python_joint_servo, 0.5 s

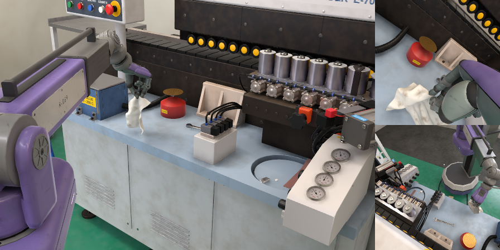R joints -77 91 184 -29 -64 50, 284 727 186, 3 1 -100, 83 56 3, 0, tips 16 45 119, 24 57 122, 6 54 122, -8 28 64, -17 31 57. Torso joints 491. Camera 297 -590 669, 11 90 -41, 99 -11 2
arm.servo_j([-1.352, 1.590, 0.184, -0.506, -1.119, 0.876])
arm.gripper.move(0.000)
arm.move_thumb(0.016, 0.045, 0.119)
arm.move_index(0.024, 0.057, 0.122)
arm.move_middle(0.006, 0.054, 0.122)
arm.move_ring(-0.008, 0.028, 0.064)
arm.move_little(-0.017, 0.031, 0.057)
torso.move(0.491)

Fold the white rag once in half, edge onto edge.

arm.move_thumb(0.017, 0.055, 0.115)
arm.move_index(0.022, 0.048, 0.119)
arm.move_middle(0.005, 0.048, 0.119)
arm.move_ring(-0.008, 0.028, 0.063)
arm.move_little(-0.016, 0.030, 0.058)
